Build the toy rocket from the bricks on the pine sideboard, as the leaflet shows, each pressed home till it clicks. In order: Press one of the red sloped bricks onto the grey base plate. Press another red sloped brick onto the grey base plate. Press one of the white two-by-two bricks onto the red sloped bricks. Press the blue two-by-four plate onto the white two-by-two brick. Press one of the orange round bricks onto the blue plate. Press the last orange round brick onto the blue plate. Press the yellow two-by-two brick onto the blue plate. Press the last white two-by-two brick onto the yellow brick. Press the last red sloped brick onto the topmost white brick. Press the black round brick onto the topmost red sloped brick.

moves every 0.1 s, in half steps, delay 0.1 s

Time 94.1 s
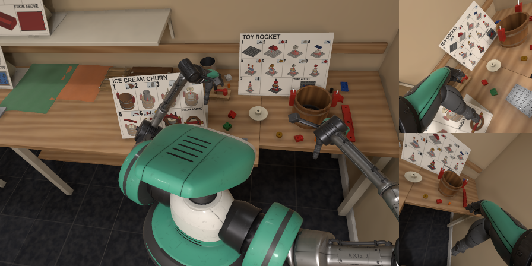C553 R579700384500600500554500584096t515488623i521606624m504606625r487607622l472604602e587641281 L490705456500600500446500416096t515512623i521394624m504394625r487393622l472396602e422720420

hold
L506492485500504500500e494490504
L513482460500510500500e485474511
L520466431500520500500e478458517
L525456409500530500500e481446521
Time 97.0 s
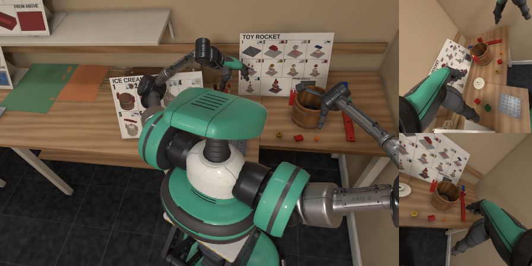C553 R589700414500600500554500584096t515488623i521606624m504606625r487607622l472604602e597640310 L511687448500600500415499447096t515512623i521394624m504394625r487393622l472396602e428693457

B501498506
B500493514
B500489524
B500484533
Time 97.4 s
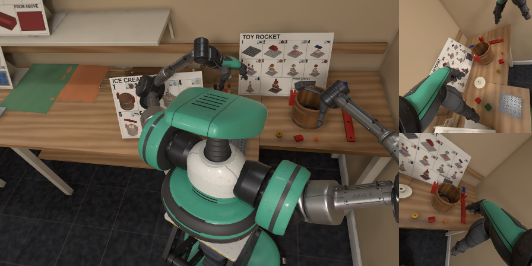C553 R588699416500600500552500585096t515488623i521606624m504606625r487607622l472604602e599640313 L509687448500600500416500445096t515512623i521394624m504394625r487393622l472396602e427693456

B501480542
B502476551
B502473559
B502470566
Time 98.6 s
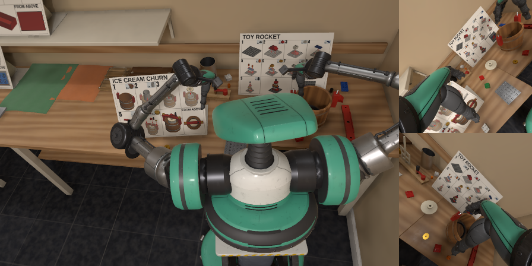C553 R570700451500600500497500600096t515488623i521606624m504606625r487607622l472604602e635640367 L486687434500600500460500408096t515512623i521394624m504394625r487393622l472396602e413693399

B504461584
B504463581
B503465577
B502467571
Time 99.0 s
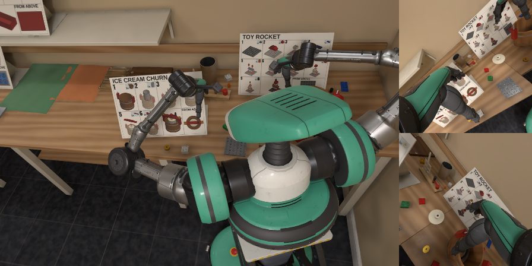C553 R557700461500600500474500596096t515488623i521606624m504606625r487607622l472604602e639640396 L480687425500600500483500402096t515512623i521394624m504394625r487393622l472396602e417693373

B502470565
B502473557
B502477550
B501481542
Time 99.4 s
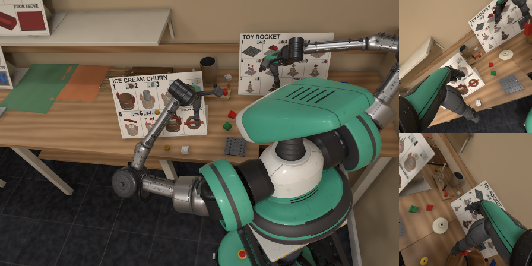C553 R546700467500600500457500590096t515488623i521606624m504606625r487607622l472604602e639640418 L476687418500600500500500400096t515512623i521394624m504394625r487393622l472396602e424693354

B501485533
B500489523
B500494514
hold
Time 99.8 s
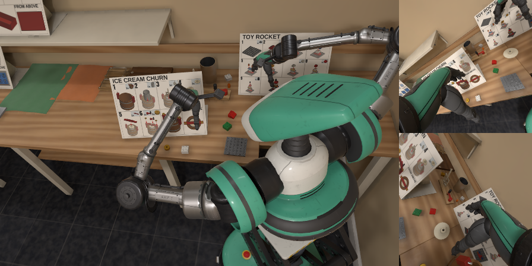C553 R540700469500600500449500586096t515488623i521606624m504606625r487607622l472604602e636640429 L475687414500600500509500400096t515512623i521394624m504394625r487393622l472396602e429693345

R499498497
hold
hold
hold
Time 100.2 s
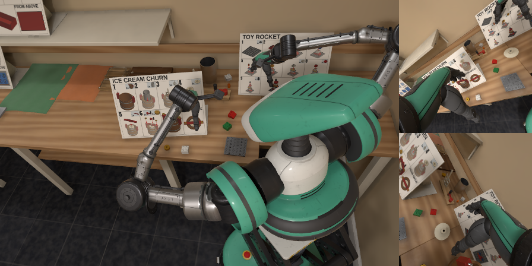C553 R540700468500600500449500586096t515488623i521606624m504606625r487607622l472604602e636640430 L475687413500600500510500400096t515512623i521394624m504394625r487393622l472396602e430693343

hold
Li499500500m500513500r500505501
Li497500500m500539491r500528499l501515506
Li495500500m501556468r501560478l505546502
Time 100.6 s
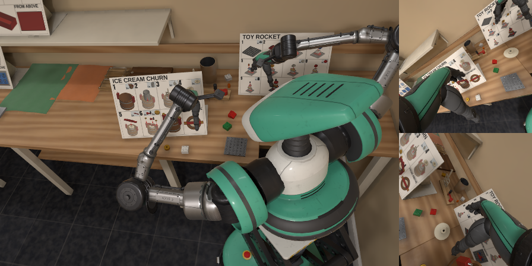C553 R540700468500600500449500586096t515488623i521606624m504606625r487607622l472604602e636640430 L475687413500600500510500400096t515512623i520394624m504403625r488397622l472396603e430693344

Li495500500m502545454r502557452l507562477
Lm502521461r504532448l506545454
Lr502506468l503516461
Lr500500489l500501479
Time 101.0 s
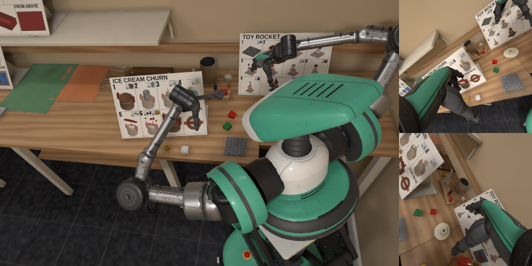C553 R540700468500600500449500586096t515488623i521606624m504606625r487607622l472604602e636640430 L475687413500600500510500400072t515512623i515395624m506456577r490460572l479462572e430693344

Ll501500496
Ll501500498
Ll501500498
Ll500500498
Lt500499500i500504501l500500499
L514498501500504500500t500494502i500512502e502490507
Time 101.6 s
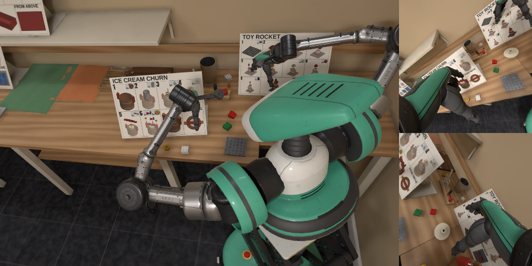C553 R540700468500600500449500586096t515488623i521606624m504606625r487607622l472604602e636640430 L475687413500600500510500400072t515512623i515395624m506457575r490460566l479462560e430693344

L536498506499510502500t500489501i500517501e501480515
L566514513500518504500t500485501i500514501e501472520
L590536518500524504500i500511500e506482534
L602554520500530504500t500490500i500511500e515504551
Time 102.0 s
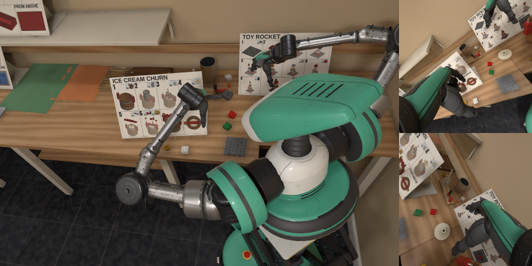C553 R540700468500600500449500586096t515488623i521606624m504606625r487607622l472604602e636640430 L484689415498600500501500400049t515498625i515413626m506457575r490460566l479461560e430690346

L602560520500534504500t500489500i500504500
L597558521502538505500t500489500i500505500
L596556518502538505500t500495499i501508499m500500499r500500499l500499499
L593554519502538505500t500502500i500501500r500499500
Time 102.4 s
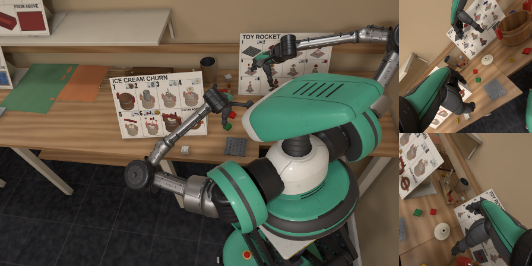C553 R540700468500600500449500586096t515488623i521606624m504606625r487607622l472604602e636640430 L504701419493600501477499403032t515486625i515421626m506457575r490460566l479461560e434692358

L593552519504540506500t500499500i500499500
L590552518504540506500t500490499i500508499r500500499
L587552514504540506500t500499500i499500500r500501500
L585552514505540504500t499500500i500498500m500500501
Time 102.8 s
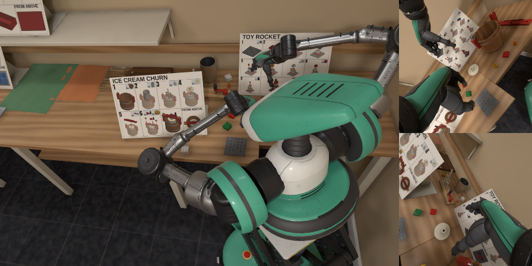C553 R540700468500600500449500586096t515488623i521606624m504606625r487607622l472604602e636640430 L522712423489599505451499413024t515481624i515428625m506457574r490460565l478461559e441697370

L585552514505540504500t500503500r500500501
L587552514505538504500i500498500
L590552516507538505500
L590554516507540503500e549516540
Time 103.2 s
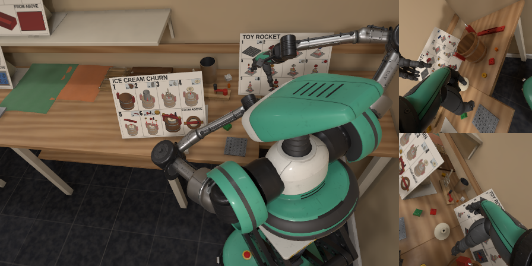C553 R540700468500600500449500586096t515488623i521606624m504606625r487607622l472604602e636640430 L540722426488599510429499429029t515484624i515423625m506457575r490460566l478461559e450702379

L590554516506540502500e550516537
L590556518506538502500
L592556518508538501500
L592558518508536501500
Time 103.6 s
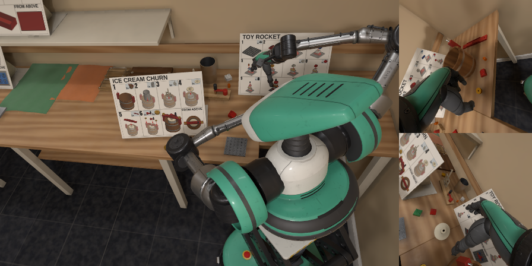C553 R540700468500600500449500586096t515488623i521606624m504606625r487607622l472604602e636640430 L558734430489598517413499451029t515484624i515423625m506457575r490460566l478461559e461705388

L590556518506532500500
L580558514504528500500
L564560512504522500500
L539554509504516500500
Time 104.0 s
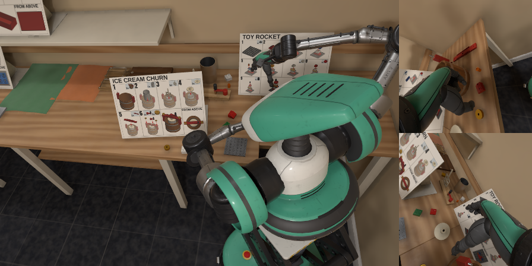C553 R540700468500600500449500586096t515488623i521606624m504606625r487607622l472604602e636640430 L576745433492597523404499472029t515484624i515423625m506457575r490460566l478461559e475709393

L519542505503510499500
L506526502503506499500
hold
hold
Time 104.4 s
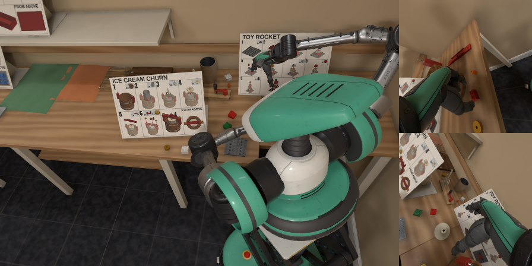C553 R540700468500600500449500586096t515488623i521606624m504606625r487607622l472604602e636640430 L580753434493596525402499478029t515484624i515423625m506457575r490460566l478461559e479712393

hold
hold
L499494497503506499500
L499488497506514500500
L495486502513524501500
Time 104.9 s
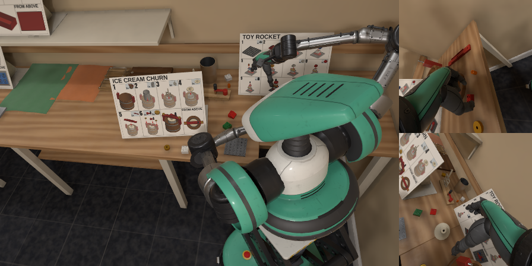C553 R540700468500600500449500586096t515488623i521606624m504606625r487607622l472604602e636640430 L580752434495596527402500481029t515484624i515423625m506457575r490460566l478461559e479712393

L493488508516528502500
L491494512516530502500
L491500512515532499500
L490506513516530498500
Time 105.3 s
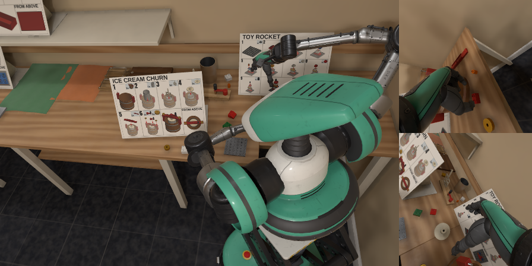C553 R540700468500600500449500586096t515488623i521606624m504606625r487607622l472604602e636640430 L579750436500593538400500501029t515484624i515423625m506457575r490460566l478461559e476710393

L489510513516528498500
L491510512513526499500
L492508510511522498500
L496506505507516498500
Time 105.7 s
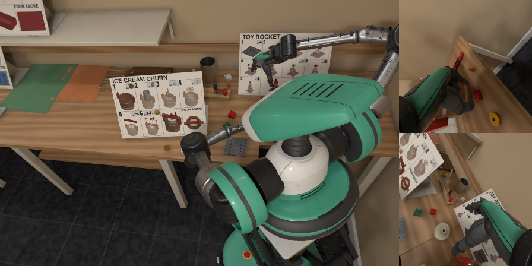C553 R540700468500600500449500586096t515488623i521606624m504606625r487607622l472604602e636640430 L577752438509588546402500520029t515484624i515423625m506457575r490460566l478461559e472710392

L497508503505510498500
L497506501503506499500
hold
hold
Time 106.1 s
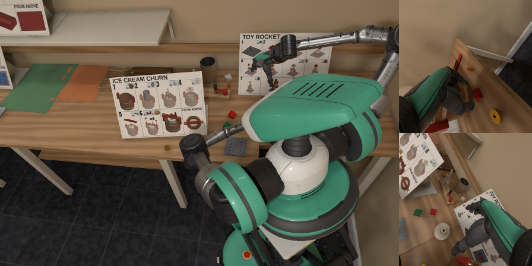C553 R540700468500600500449500586096t515488623i521606624m504606625r487607622l472604602e636640430 L577753439514586548404500527029t515484624i515423625m506457575r490460566l478461559e471710391

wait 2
L502514507e505498504
L503528514
L506538517
L506536517
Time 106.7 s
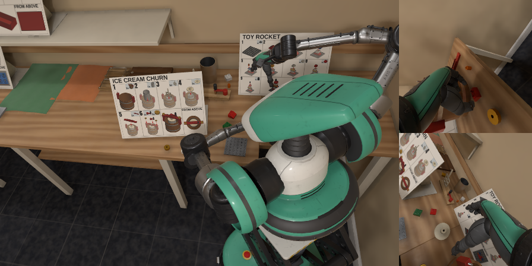C553 R540700468500600500449500586096t515488623i521606624m504606625r487607622l472604602e636640430 L577757441513587548404500527029t515484624i515423625m506457575r490460566l478461559e472710391

L504530512
L501522509
L500514504
hold
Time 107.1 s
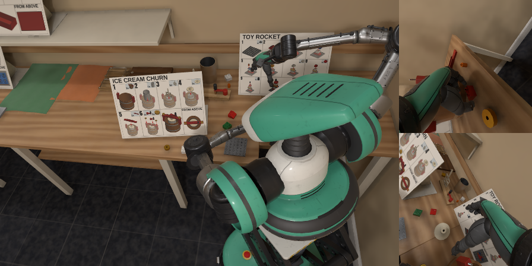C553 R540700468500600500449500586096t515488623i521606624m504606625r487607622l472604602e636640430 L578763444513587548404500527029t515484624i515423625m506457575r490460566l478461559e474713391

hold
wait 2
Lt500497500i500503500
L500500500t500495500i500505500
Li500505500
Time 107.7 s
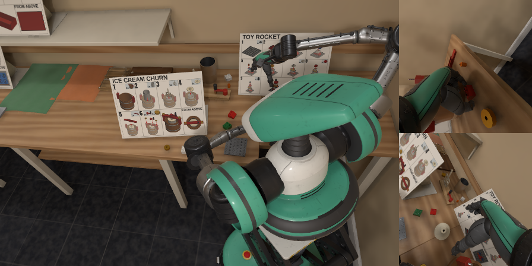C553 R540700468500600500449500586096t515488623i521606624m504606625r487607622l472604602e636640430 L578763444513587548404500527027t515483624i515424625m506457575r490460566l478461559e475714391

L502500501t500496500i500505500
Lt500497500i500505500
Lt500497500i500505500
Lt500497500i500505500
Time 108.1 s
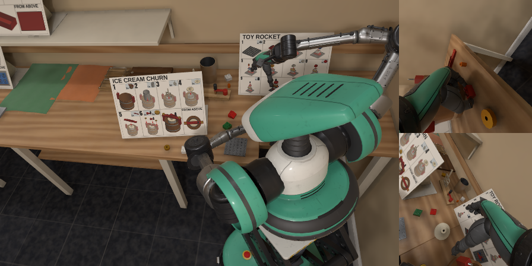C553 R540700468500600500449500586096t515488623i521606624m504606625r487607622l472604602e636640430 L578763444513587548404500527019t515478624i515431625m506457575r490460566l478461559e475714391

Lt500496500i500505500
Lt500495499i501506498m500500499
Lt501480495i503520494m500500497r500500497l501500498
Lt503467488i505532486
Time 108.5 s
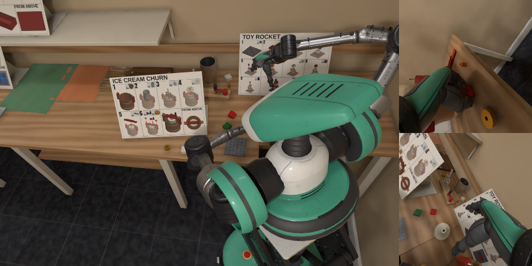C553 R540700468500600500449500586096t515488623i521606624m504606625r487607622l472604602e636640430 L578763444513587548404500527016t515476624i515434625m507457574r490460566l478461559e475714391

L500498500t504463484i506535483m500500497r500500497l501500497
Lt505462484i506535482m500500497r500500497
L500498500m500500497r500500497l500500498
L500496500i506536482m500500497r500500497l500500498
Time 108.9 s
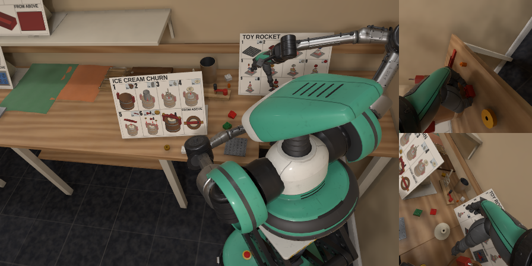C553 R540700468500600500449500586096t515488623i521606624m504606625r487607622l472604602e636640430 L578763444513587548404500527014t515475624i515435625m507456570r490460562l479460556e475714391

L500490500m500500497r500500497l500500498
L498482499
L501476498m500500497r500499497l500499498
L501474498
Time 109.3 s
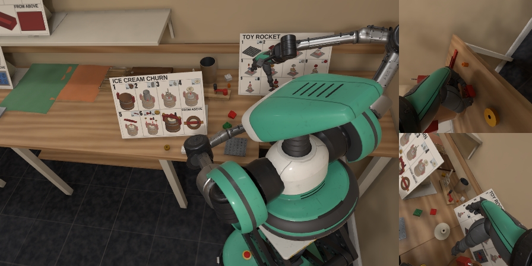C553 R540700468500600500449500586096t515488623i521606624m504606625r487607622l472604602e636640430 L578761444513587548404500527014t516475624i515435625m507456566r490460559l479460553e475713391

L501478498
L500484500m500499498r500499499l500499499
L500490500
L500496500
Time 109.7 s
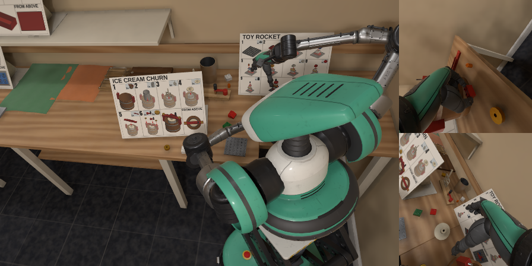C553 R540700468500600500449500586096t515488623i521606624m504606625r487607622l472604602e636640430 L578757444513587548404500527014t516475624i515435625m507456564r490459557l478459552e474711392

Lr499499499
hold
L498498499500498500500
L484484496500492500500
L469472492500482500500
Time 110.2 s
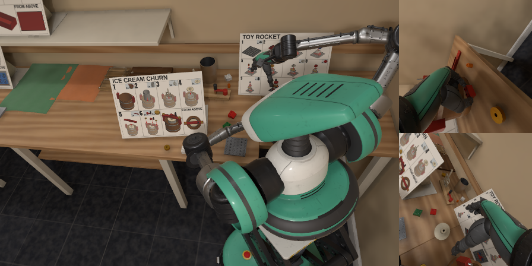C553 R540700468500600500449500586096t515488623i521606624m504606625r487607622l472604602e636640430 L578756444513587548403500526014t516475624i515435625m507455563r490458556l478458551e474711392

L448472490500472500500
L436482488500464500500
L430488488500460500500
L434492487500458500500
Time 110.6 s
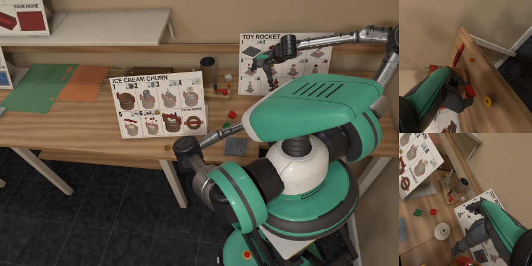C553 R540700468500600500449500586096t515488623i521606624m504606625r487607622l472604602e636641430 L566752442503587550400500505014t516475624i515435625m507455563r490458556l478458551e466710388

L438494489499458502500
L442494488499458502500
L444494489499458502500
L446496490499458502500
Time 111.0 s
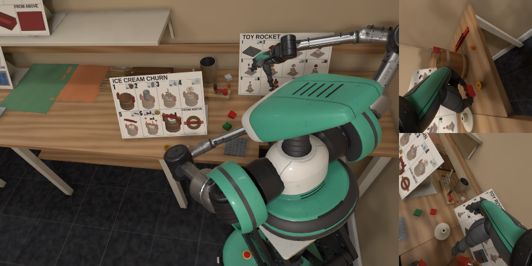C553 R540700468500600500449500586096t515488623i521606624m504606625r487607622l472604602e636641430 L553750439488587548403500476014t516475624i515435625m507455563r490458556l478458551e458713381

L447498492499458502500
L447496492499460502500
L447494492499460502500e488504482
L447496492499458502500e489504485
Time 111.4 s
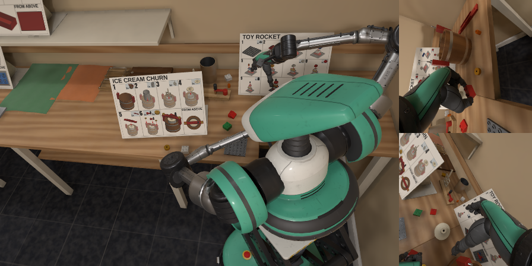C553 R540700468500600500449500586096t515488623i521606624m504606625r487607622l472604602e636641430 L541750437475587542414500449015t516475624i515435625m507455563r490458556l478458551e454716376

L447496492499458502500e492506486
L447496492500458500500e494508489
L443494491499458502500
L442496490497458501500
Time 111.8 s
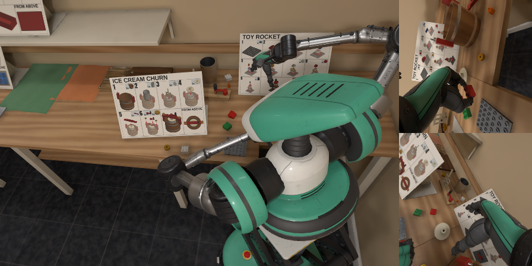C553 R540700468500600500449500586096t515488623i521606624m504606625r487607622l472604602e636640430 L530749435464587533433500426015t516475624i515435625m507455563r490458556l478458551e452717373

L442498490497458501500
L442504490499460502500
L438510489499460502500
L435516490498460499500
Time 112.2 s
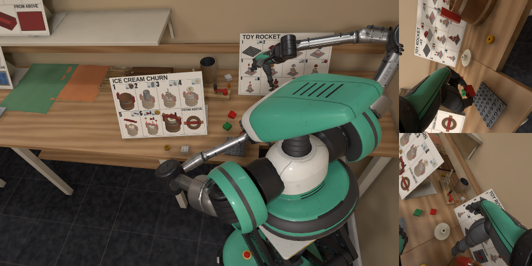C553 R540700468500600500449500586096t515488623i521606624m504606625r487607622l472604602e636640430 L518749433456587520457499410015t516475624i515435625m507455563r490458556l478458551e450718370

L447528492500464500500
L461540496499470502500
L480544496499480502500
L494536498499490502500e503508497
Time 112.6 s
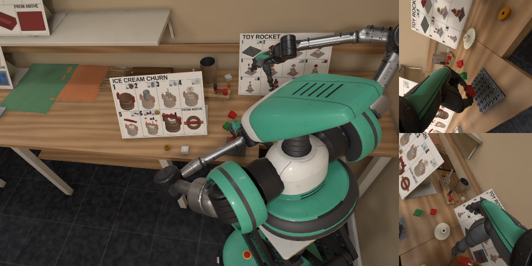C553 R540700468500600500449500586096t515488623i521606624m504606625r487607622l472604602e636640430 L507755431452588509479498402014t516475624i515435625m507455563r490458556l478458551e449721365

L501522498
hold
L500500500500500500500
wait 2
L500502500501502498500t503463484i507535483r500499500
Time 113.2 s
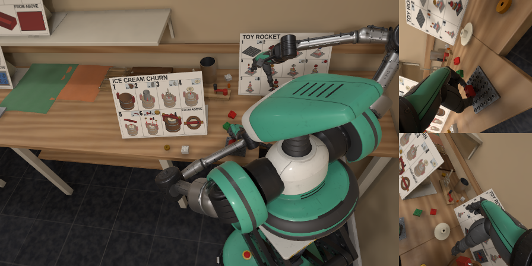C553 R540700468500600500449500586096t515488623i521606624m504606625r487607622l472604602e636640430 L507759431452587507482498402014t516475624i515435625m507455563r490458556l478458551e450722364

L499506502
L500510500500502500500
L500510500500502500500
L503506497
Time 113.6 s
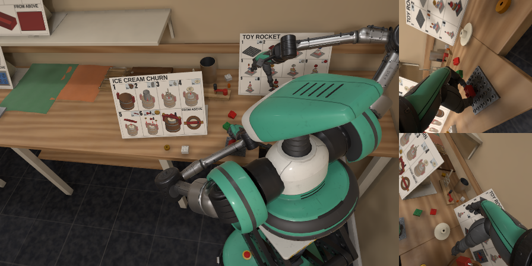C553 R540700468500600500449500586096t515488623i521606624m504606625r487607622l472604602e636640430 L507760431452587508481498402014t515475624i515435625m507455563r490457556l478458551e449723364

L503502497
L504500500
L500500504
L496498505
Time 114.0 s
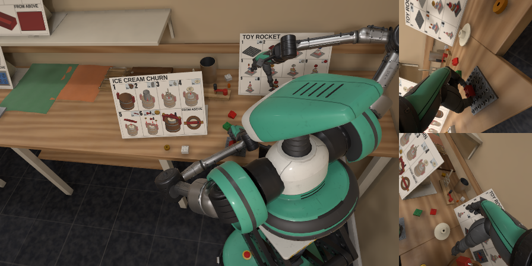C553 R540700468500600500449500586096t515488623i521606624m504606625r487607622l472604602e636640430 L507761431452588508480499402014t515475624i515435625m507455563r490457556l478458551e450723363

L493498502
L495500496
L498500493
L505502493
